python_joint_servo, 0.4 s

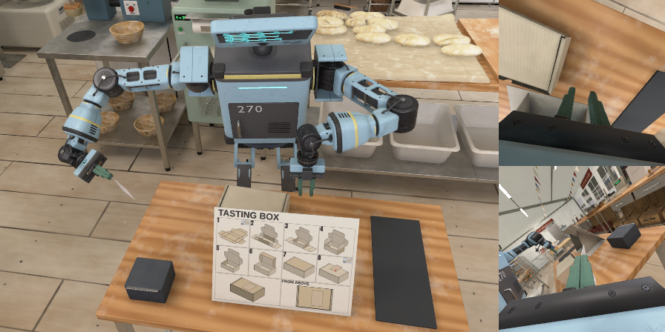R joints 68 92 -89 73 21 83 -104, 383 -541 202, 55 83 0, 76 -50 -42, 0. L joints 111 40 -97 121 80 -82 79, 426 146 162, 14 0 -99, 4 100 0, 26. Torso joints 460. Base. Camera 1476 35 1164, -76 -6 -64, -4 100 -4
right.servo_j([1.184, 1.608, -1.556, 1.275, 0.374, 1.450, -1.814])
right.gripper.move(0.000)
left.servo_j([1.946, 0.697, -1.699, 2.103, 1.398, -1.439, 1.379])
left.gripper.move(0.026)
torso.move(0.460)
base.move(0.000, 0.000, 0.000)

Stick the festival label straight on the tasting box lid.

right.servo_j([1.185, 1.599, -1.555, 1.263, 0.373, 1.452, -1.808])
left.servo_j([1.944, 0.692, -1.700, 2.095, 1.398, -1.438, 1.375])
base.move(-0.039, 0.042, -0.169)
